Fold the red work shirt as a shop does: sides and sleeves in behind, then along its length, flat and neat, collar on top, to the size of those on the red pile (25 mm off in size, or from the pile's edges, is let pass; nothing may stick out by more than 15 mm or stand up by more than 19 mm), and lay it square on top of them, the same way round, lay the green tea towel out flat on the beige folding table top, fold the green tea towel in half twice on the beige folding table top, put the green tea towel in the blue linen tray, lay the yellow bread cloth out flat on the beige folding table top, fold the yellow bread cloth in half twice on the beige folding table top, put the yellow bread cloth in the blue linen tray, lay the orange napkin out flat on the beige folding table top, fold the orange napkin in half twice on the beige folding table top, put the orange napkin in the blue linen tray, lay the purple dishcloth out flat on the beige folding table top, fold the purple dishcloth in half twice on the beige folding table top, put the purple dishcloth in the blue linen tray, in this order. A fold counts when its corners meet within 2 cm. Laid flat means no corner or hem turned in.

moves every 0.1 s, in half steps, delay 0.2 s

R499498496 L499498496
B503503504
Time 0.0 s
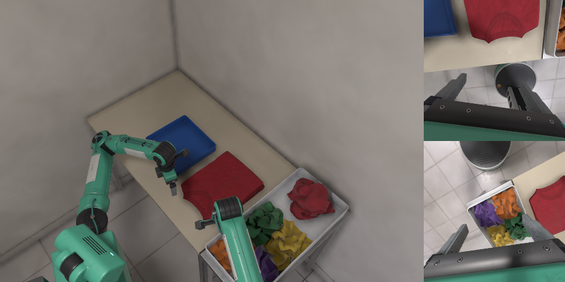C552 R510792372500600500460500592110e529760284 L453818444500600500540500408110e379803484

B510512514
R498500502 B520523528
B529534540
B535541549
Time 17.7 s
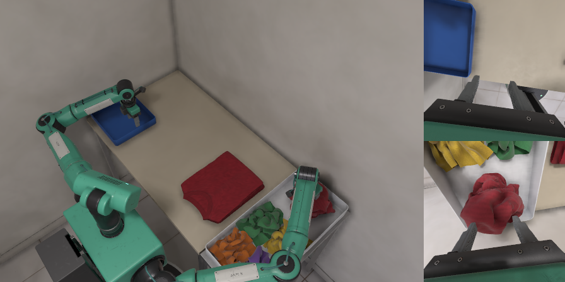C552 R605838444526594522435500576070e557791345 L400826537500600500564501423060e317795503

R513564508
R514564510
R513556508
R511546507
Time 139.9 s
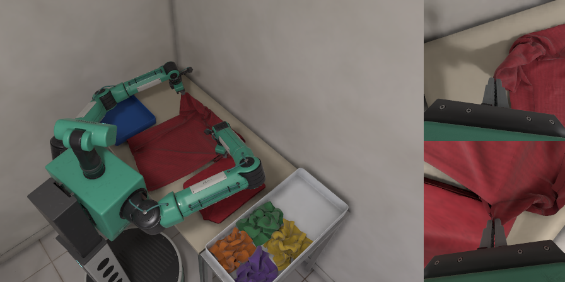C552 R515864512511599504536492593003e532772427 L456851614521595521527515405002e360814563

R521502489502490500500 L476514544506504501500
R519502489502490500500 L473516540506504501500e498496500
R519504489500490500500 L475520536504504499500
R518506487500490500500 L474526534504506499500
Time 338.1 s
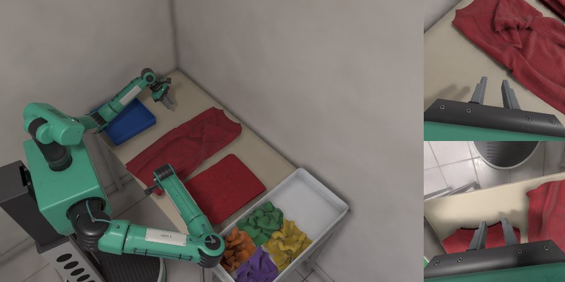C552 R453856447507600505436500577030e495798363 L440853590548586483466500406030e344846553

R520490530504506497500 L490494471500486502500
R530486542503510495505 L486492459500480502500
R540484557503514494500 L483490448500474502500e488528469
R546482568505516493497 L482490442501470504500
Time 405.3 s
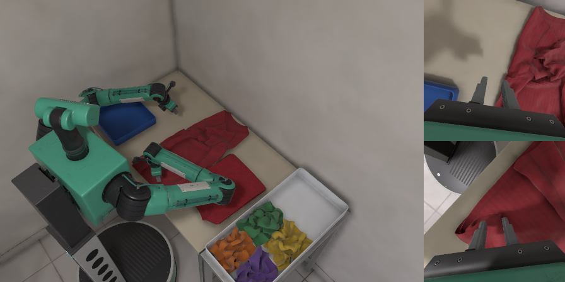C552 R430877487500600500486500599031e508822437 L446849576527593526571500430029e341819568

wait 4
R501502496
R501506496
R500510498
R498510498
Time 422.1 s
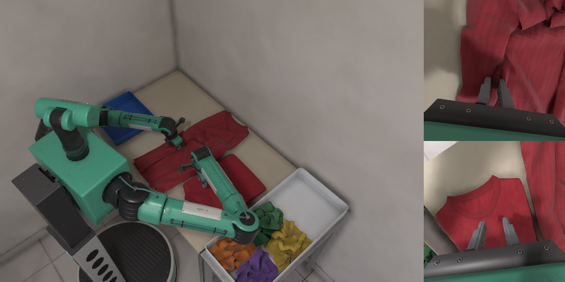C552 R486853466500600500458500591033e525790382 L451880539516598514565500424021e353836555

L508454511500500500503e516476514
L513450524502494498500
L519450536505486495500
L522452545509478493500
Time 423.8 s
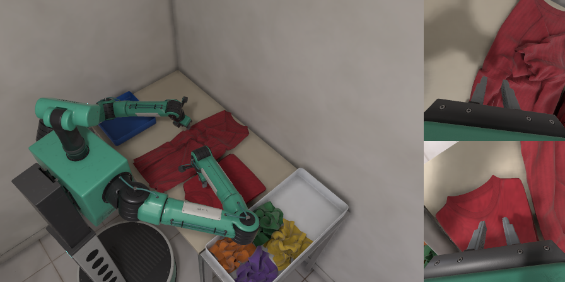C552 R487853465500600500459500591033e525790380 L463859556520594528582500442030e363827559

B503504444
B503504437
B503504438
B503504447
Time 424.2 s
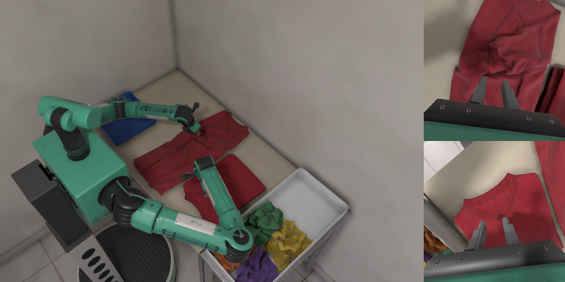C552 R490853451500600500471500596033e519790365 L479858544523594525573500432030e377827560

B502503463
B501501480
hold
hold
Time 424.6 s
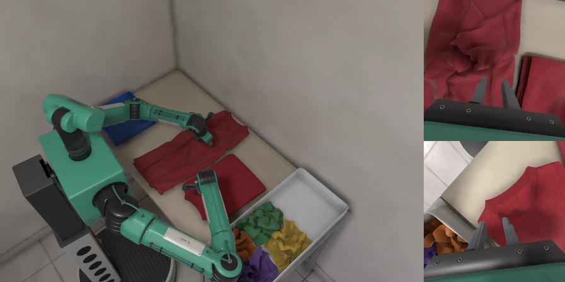C552 R492853435500600500484500599033e508790345 L494858530527594522563500423030e397827559

hold
L499498508500498500500
L503498520500494500500
L508498541502490498500
L512500559502486498500
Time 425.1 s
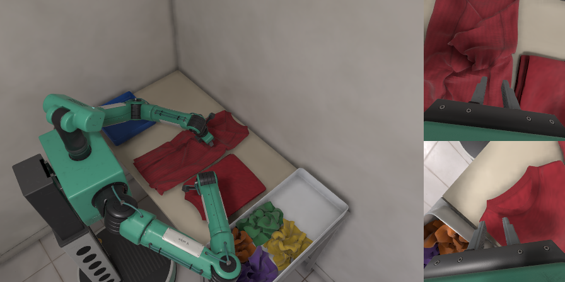C552 R492853435500600500484500599033e507790343 L494859530526594522564500423030e398827559

L514500577502480498500
L518498588502476498500
L519498592502476498500
L521500592502476498500
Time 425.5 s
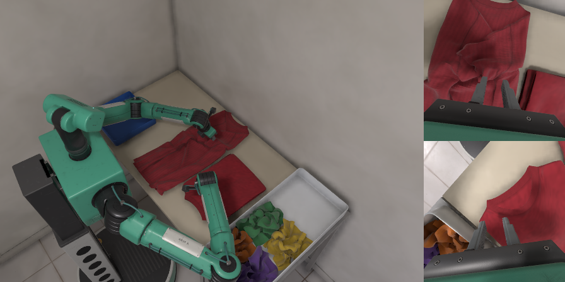C552 R493853435500600500484500599033e507790344 L497859541525594525571500430030e398825560

L522504590502474498500
L524506586502474498500e524478497
L525510581502476498500
L526514575502480500500
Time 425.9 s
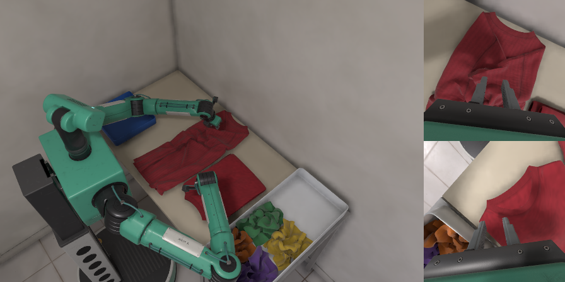C552 R492853435500600500484500599033e507790344 L502860561521593530583500444030e399822561

L528522569502480500500
L529524563502480500500
L528528555502480498500
L522528545502484498500
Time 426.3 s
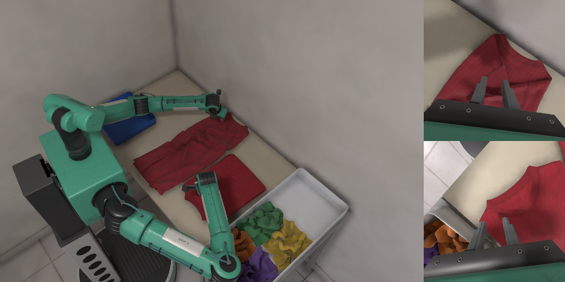C552 R492853435500600500484500599033e507790344 L508863577515593534591500458030e406818558

L514530532500490498500
L511528523
L506526511
L499524506502500500500
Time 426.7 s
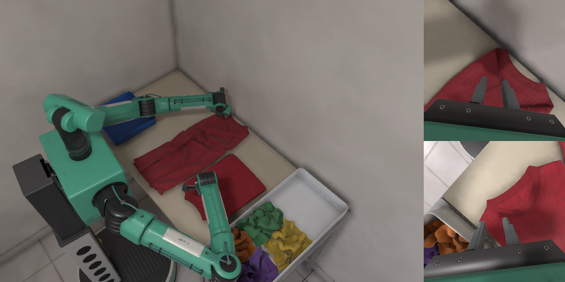C552 R493853435500600500484500599033e507790344 L513870587512593535595500469030e414815552

L498518500
L498510500
hold
hold
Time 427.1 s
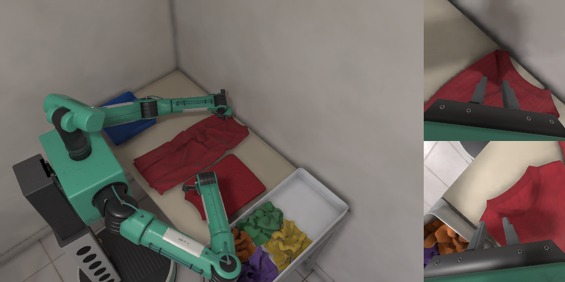C552 R492853435500600500484500599033e507790343 L514875589512593536595500469030e416816549

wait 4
L496496499
hold
hold
L496498501
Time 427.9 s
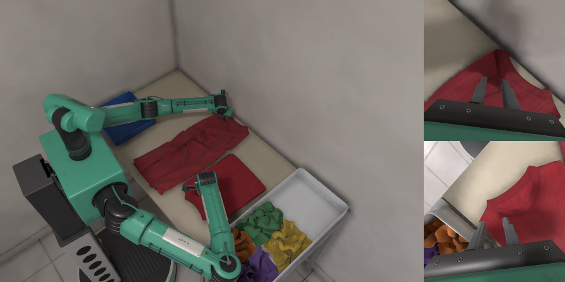C552 R493853435500600500484500599033e507790343 L514875589512593536595500469030e416816550

hold
L496502501
L496504499
L496510499
L498514498
L498516498
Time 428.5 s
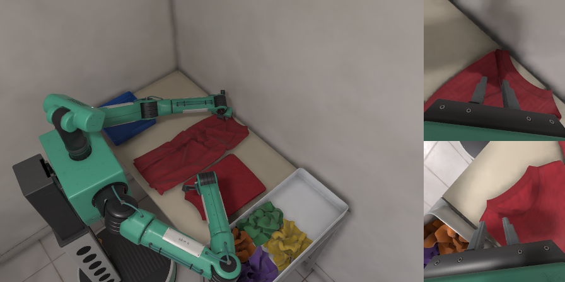C552 R493853435500600500484500599033e507790343 L514876589512593536595500469030e416816549

L498516498
L496512501
L496508501
hold
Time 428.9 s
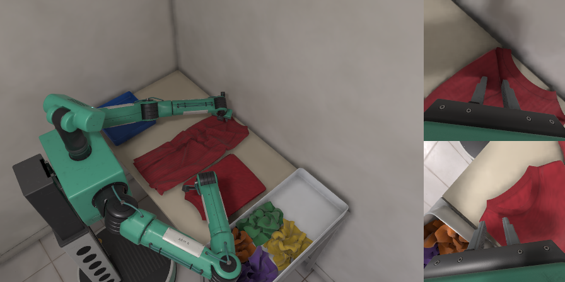C552 R493853435500600500484500599033e507790343 L514880588512593536595500469030e417817548

hold
hold
L498498498500500500494
L502498498500500500490
L504498497
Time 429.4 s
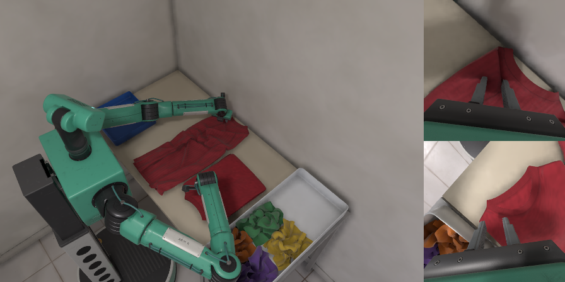C552 R492853435500600500484500599033e507790343 L514881589512593536595500469030e417817547

L502498498500500500492
L502498498
L502498498500500498496
L502498498
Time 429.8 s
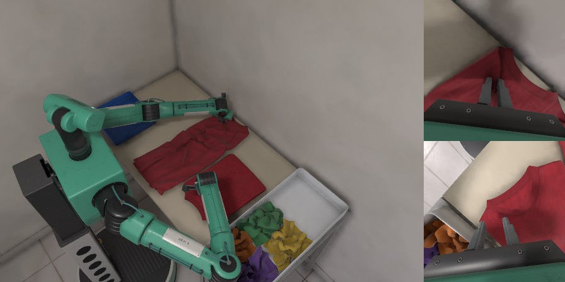C552 R493853435500600500484500599033e507790343 L515881588511593536595500469012e419816546

L502498498500500500495
L504498497
L504498497
hold
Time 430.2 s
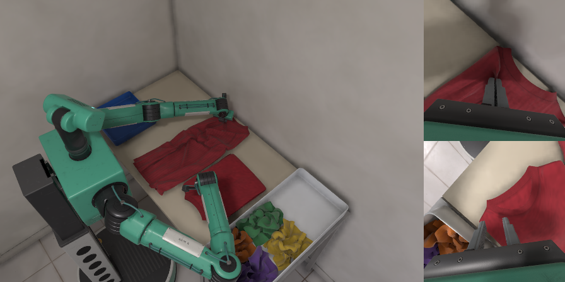C552 R492853435500600500484500599033e507790344 L517881588512593536595500469002e421815544

hold
hold
hold
L496494499
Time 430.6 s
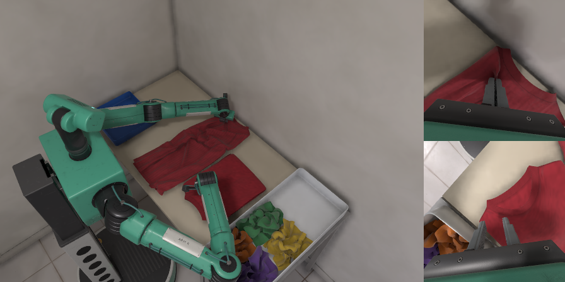C552 R492853435500600500484500599033e507790344 L517881588512593536595500469002e421815544

L494490501
L494486503
L492482503
L491478505
L487480510
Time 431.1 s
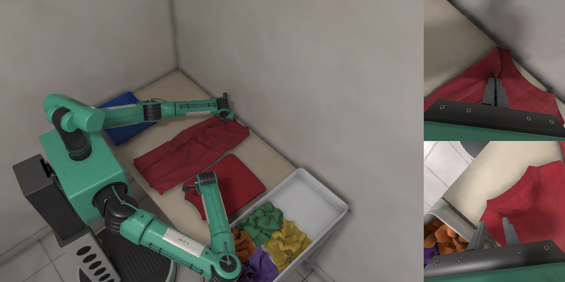C552 R493853435500600500484500599033e507790344 L517880588512593536595500469002e421815545

L486482514500496500500
L484484516500494500500
L482486519500494500500
L480490519500494500500
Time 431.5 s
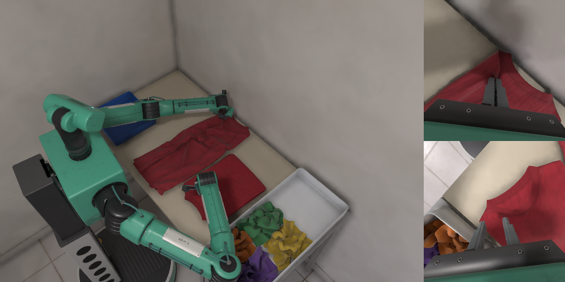C552 R492853435500600500484500599033e507790343 L515876590511593536595500470002e419814547

L480492519500492500500e495492511
L479496521500492500500
L479498523500492500500
L483498521500492498500
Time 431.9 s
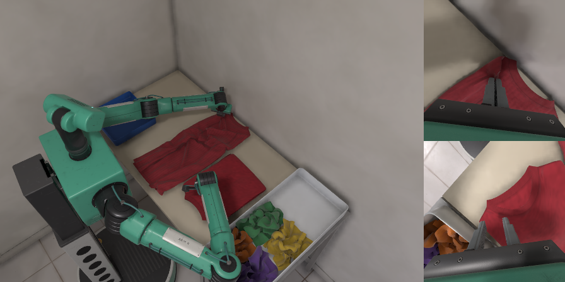C552 R492853435500600500484500599033e507790343 L512874593509593536597500475002e417814550

L482500519500492500500
L484502516500494500500
L487502512500496500500
L491500507
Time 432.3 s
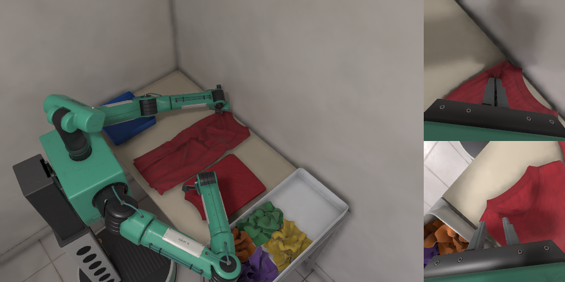C552 R492853435500600500484500599033e507790343 L509874598507593537598500481002e415814553

L494498503500498500500
hold
hold
L496502499
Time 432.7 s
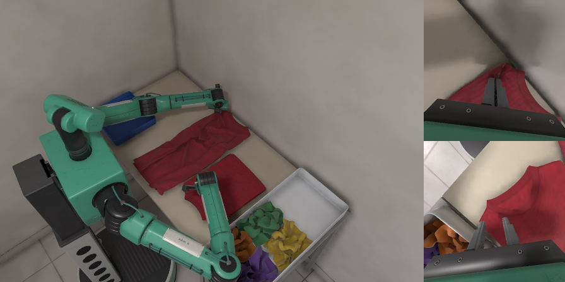C552 R492853435500600500484500599033e507790343 L508875600506593537598500483002e415814553

L494506501
L494512503
L492514503
L492514501
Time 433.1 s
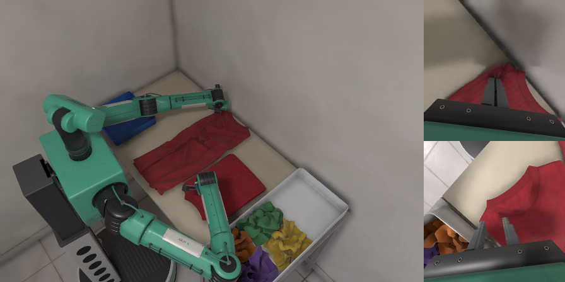C552 R492853435500600500484500599033e507790343 L508876600506593537598500483002e415814553

L494510501
hold
hold
hold
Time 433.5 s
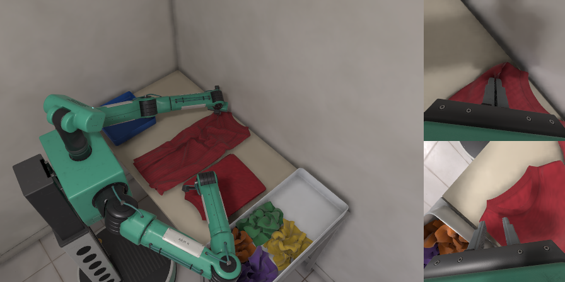C552 R492853435500600500484500599033e507790343 L507879600506593537598500483002e415815552

L496498501500500500516
hold
hold
hold
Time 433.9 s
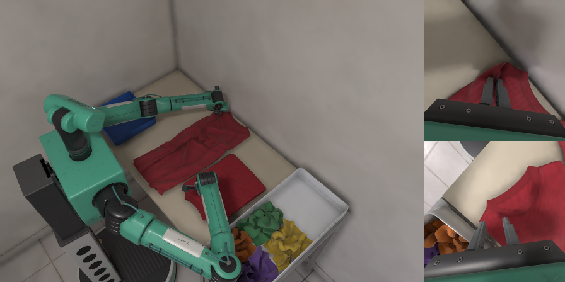C552 R492853435500600500484500599033e507790343 L507879600506593537598500483017e415815552

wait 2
L496494499
L498490498500500498505
L500480498
L500468500500500500500
L494456501
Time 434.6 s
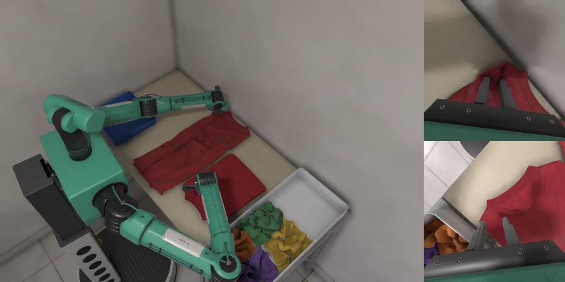C552 R493853435500600500484500599033e507790343 L507878600507593537598500483023e415815552

L486450502500502500505
L478450503500508500500
L468456504500516500500
L460466503500526500500e443504544
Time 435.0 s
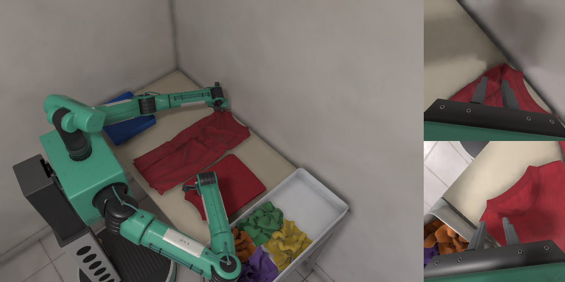C552 R493853435500600500484500599033e507790343 L506869601507593537598500481028e410814557

L454472502500532500500
L450478503498534500500
L450482503498534500504
L448482503500534500500
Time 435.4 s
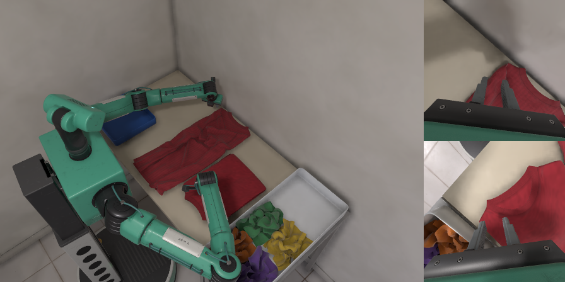C552 R492853435500600500484500599033e507790343 L499863601513592536594500466028e400815565

L448482503500536500500
L448482503500536500500
L450482503498534500500
L452484503498534500500
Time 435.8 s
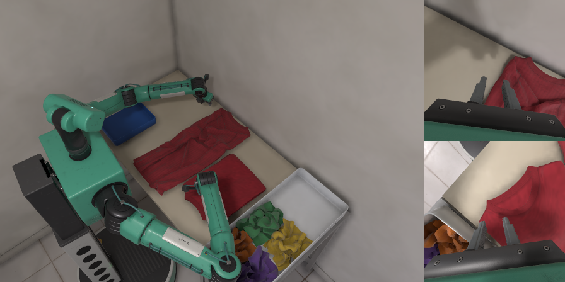C552 R492853435500600500484500599033e507790343 L488859602523593531580500440032e381817574

L456488502500534500503
L460490499500534500500
L459494495498536500495
L461494495498536500500
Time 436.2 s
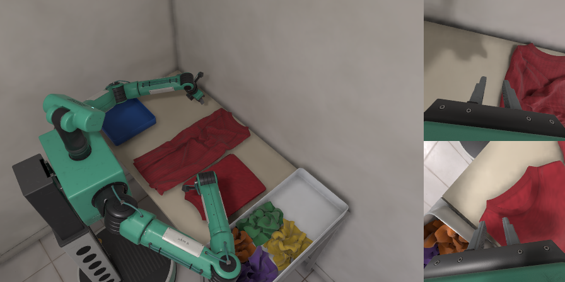C552 R492853435500600500484500599033e507790343 L479856603529592525566500424035e371816578

L463496495500534500500e457488512
L465498495500534500500
L467498494500534500500
L469498494500532500500
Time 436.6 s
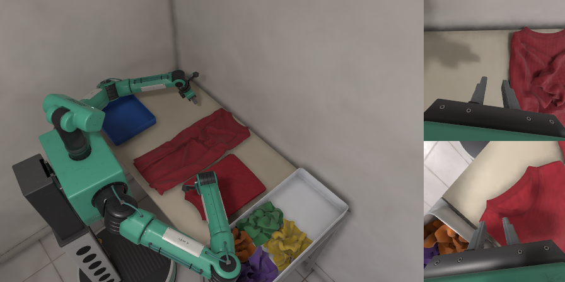C552 R492853435500600500484500599033e507790344 L471855602534593516541500409030e358814581

L475498495500526500500
L481498496500518500500
L487500496500512500500
hold
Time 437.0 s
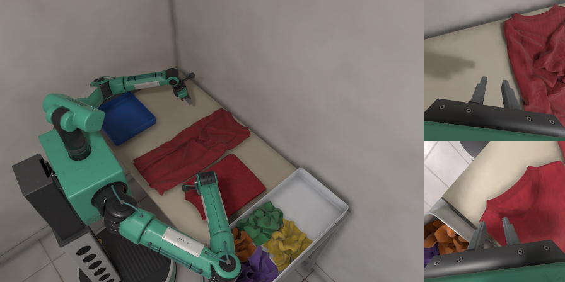C552 R492853435500600500484500599033e507790344 L465855601537593508521500402030e352813582

L496498499
hold
hold
hold
hold
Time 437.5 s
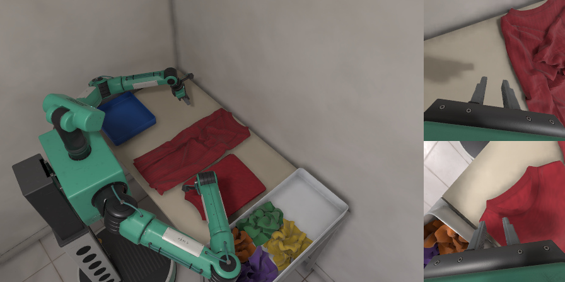C552 R492853435500600500484500599033e507790344 L464855601537593507518500402030e351813582

L500498498
hold
L500498498
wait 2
B496500501
B484500506
B468499513
B455499519
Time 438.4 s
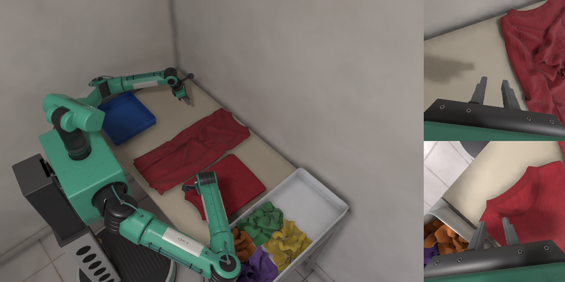C552 R492854435500600500484500599033e505790343 L463856600537593507518500402030e349813581

B447499521
B444499522
B449498521
B460499517
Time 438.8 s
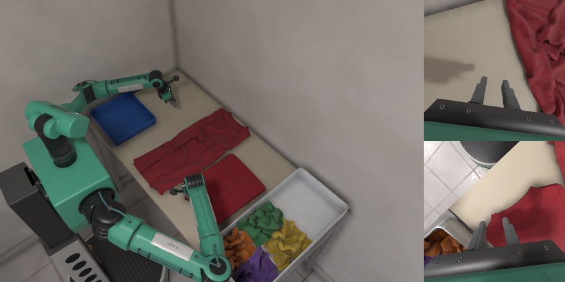C552 R477853431500600500479500598033e497790340 L441855595537593509523500403030e329812571

B475500510
hold
hold
hold
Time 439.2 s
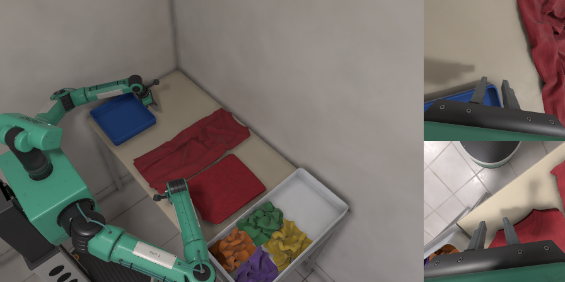C552 R463853426500600500475500597033e487790337 L419855588537593510527500404030e310813559

hold
hold
hold
hold
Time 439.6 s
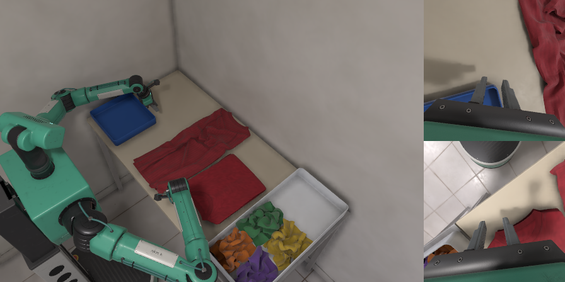C552 R464854427500600500475500597033e487790337 L420856588536593510527500404030e309813559

hold
hold
hold
R494498503500502500500 L495496491502502502500
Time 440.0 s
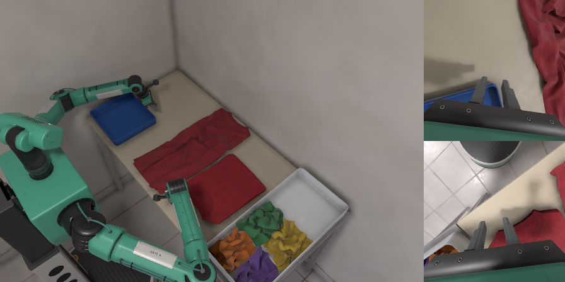C552 R464853426500600500475500597033e487790336 L419855588536593510527500404030e309813559

R491498507502506500504 L493496481503506504504
R486498516502514498500 L489496465503512506500
R479496525502520498500 L487492449505518507500
R472496534504524497500 L483490436508524511500
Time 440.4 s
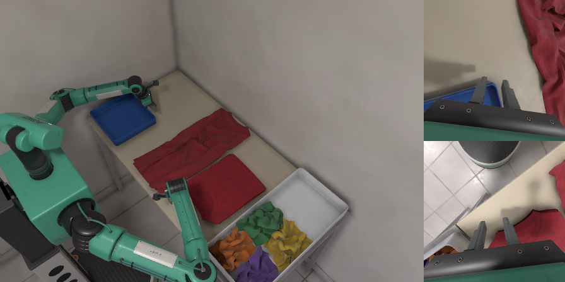C552 R463853427500600500477500597038e487790337 L419855586535593511525501403031e309812559

R471496538504526497500 L480490428508528513500
R469496541504530497500 L479492422510528513500
R469496541504530497500 L479492422510528513500
R467496541506530497500 L479492422508530515505
